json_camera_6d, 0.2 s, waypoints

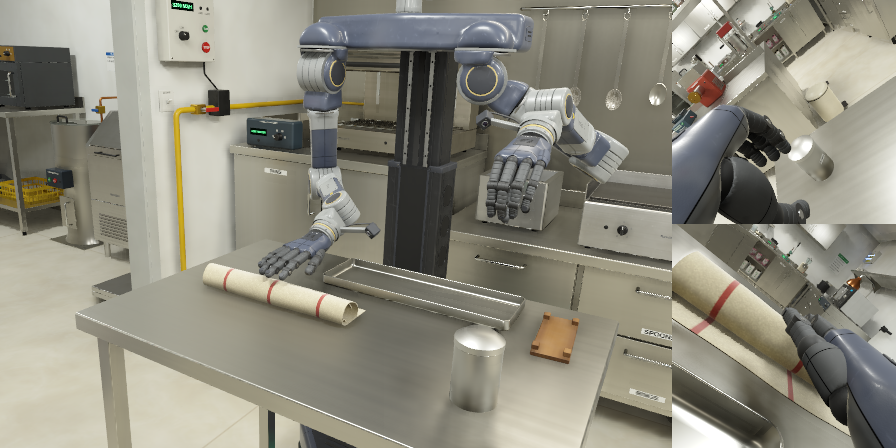R -76 140 1132, -26 96 -15, -42 -25 -87, 30, tips 56 104 75, 26 142 99, 4 155 100, -18 145 98, -40 123 85. L 263 -19 895, -21 98 -1, 49 12 86, 49, tips 15 -14 124, 21 -79 125, 4 -79 126, -12 -80 122, -28 -81 109. Base. Camera 448, 3 -96 -28
{"right": {"position": [-0.076, 0.140, 1.132], "rotation": [0.871, 0.160, -0.465, -0.420, -0.248, -0.873], "gripper": 0.030, "thumb": [0.056, 0.104, 0.075], "index": [0.026, 0.142, 0.099], "middle": [0.004, 0.155, 0.100], "ring": [-0.018, 0.145, 0.098], "little": [-0.040, 0.123, 0.085]}, "left": {"position": [0.263, -0.019, 0.895], "rotation": [-0.844, -0.177, 0.506, 0.493, 0.118, 0.862], "gripper": 0.049, "thumb": [0.015, -0.014, 0.124], "index": [0.021, -0.079, 0.125], "middle": [0.004, -0.079, 0.126], "ring": [-0.012, -0.080, 0.122], "little": [-0.028, -0.081, 0.109]}, "base": [0.000, 0.000, 0.000]}

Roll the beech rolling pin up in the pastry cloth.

{"right": {"position": [-0.080, 0.131, 1.119], "rotation": [0.871, 0.160, -0.464, -0.419, -0.248, -0.873], "gripper": 0.030, "thumb": [0.056, 0.104, 0.075], "index": [0.027, 0.143, 0.097], "middle": [0.004, 0.155, 0.100], "ring": [-0.018, 0.145, 0.097], "little": [-0.039, 0.122, 0.086]}, "left": {"position": [0.263, -0.019, 0.895], "rotation": [-0.844, -0.177, 0.506, 0.492, 0.118, 0.862], "gripper": 0.049, "thumb": [0.015, -0.014, 0.124], "index": [0.021, -0.079, 0.125], "middle": [0.004, -0.079, 0.126], "ring": [-0.013, -0.080, 0.122], "little": [-0.027, -0.081, 0.109]}, "base": [0.000, 0.000, 0.000]}
